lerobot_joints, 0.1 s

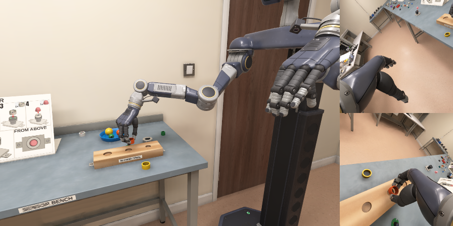R joints -18 63 57 52 -17 -79 -63, 673 -171 91, -1 0 -100, 80 60 -1, 21, tips 15 27 125, 24 63 126, 6 63 125, -10 43 56, -22 42 51. L joints 69 72 -34 116 71 -115 24, 396 337 333, 0 0 -100, -100 0 0, 96, tips 15 12 123, 21 -106 124, 4 -106 125, -13 -107 122, -28 -104 102. Torso joints 630. Base. Camera 780 612 439, -34 -90 -29, -93 36 -2
{"right_j1.pos": -17.5, "right_j2.pos": 63.2, "right_j3.pos": 57.2, "right_j4.pos": 52.3, "right_j5.pos": -16.7, "right_j6.pos": -78.5, "right_j7.pos": -62.6, "right_grip.pos": 22, "right_thumb_x.pos": 15.2, "right_thumb_y.pos": 26.7, "right_thumb_z.pos": 124.6, "right_index_x.pos": 24.3, "right_index_y.pos": 63.2, "right_index_z.pos": 125.6, "right_middle_x.pos": 6.2, "right_middle_y.pos": 62.7, "right_middle_z.pos": 125.2, "right_ring_x.pos": -10.0, "right_ring_y.pos": 42.7, "right_ring_z.pos": 55.7, "right_little_x.pos": -22.0, "right_little_y.pos": 41.9, "right_little_z.pos": 50.9, "left_j1.pos": 69.1, "left_j2.pos": 71.7, "left_j3.pos": -34.3, "left_j4.pos": 116.5, "left_j5.pos": 71.1, "left_j6.pos": -115.4, "left_j7.pos": 23.5, "left_grip.pos": 100, "left_thumb_x.pos": 15.1, "left_thumb_y.pos": 12.0, "left_thumb_z.pos": 123.1, "left_index_x.pos": 21.1, "left_index_y.pos": -105.7, "left_index_z.pos": 124.2, "left_middle_x.pos": 4.0, "left_middle_y.pos": -106.2, "left_middle_z.pos": 125.3, "left_ring_x.pos": -12.5, "left_ring_y.pos": -106.9, "left_ring_z.pos": 121.5, "left_little_x.pos": -28.1, "left_little_y.pos": -104.4, "left_little_z.pos": 102.2, "t1.pos": 630.0, "forward.pos": 0.0, "left.pos": 0.0, "turn_left.pos": 0.0}

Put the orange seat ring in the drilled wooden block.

{"right_j1.pos": -15.2, "right_j2.pos": 63.7, "right_j3.pos": 56.8, "right_j4.pos": 47.4, "right_j5.pos": -16.3, "right_j6.pos": -75.3, "right_j7.pos": -63.0, "right_grip.pos": 7, "right_thumb_x.pos": 16.6, "right_thumb_y.pos": 42.4, "right_thumb_z.pos": 120.5, "right_index_x.pos": 22.2, "right_index_y.pos": 55.0, "right_index_z.pos": 123.6, "right_middle_x.pos": 6.0, "right_middle_y.pos": 55.4, "right_middle_z.pos": 122.4, "right_ring_x.pos": -10.5, "right_ring_y.pos": 42.2, "right_ring_z.pos": 55.8, "right_little_x.pos": -21.6, "right_little_y.pos": 41.9, "right_little_z.pos": 50.8, "left_j1.pos": 69.1, "left_j2.pos": 71.7, "left_j3.pos": -34.3, "left_j4.pos": 116.5, "left_j5.pos": 71.1, "left_j6.pos": -115.4, "left_j7.pos": 23.5, "left_grip.pos": 100, "left_thumb_x.pos": 15.1, "left_thumb_y.pos": 12.0, "left_thumb_z.pos": 123.1, "left_index_x.pos": 21.1, "left_index_y.pos": -105.7, "left_index_z.pos": 124.2, "left_middle_x.pos": 4.0, "left_middle_y.pos": -106.2, "left_middle_z.pos": 125.3, "left_ring_x.pos": -12.5, "left_ring_y.pos": -106.9, "left_ring_z.pos": 121.5, "left_little_x.pos": -28.1, "left_little_y.pos": -104.4, "left_little_z.pos": 102.2, "t1.pos": 630.0, "forward.pos": 0.0, "left.pos": 0.0, "turn_left.pos": 0.0}
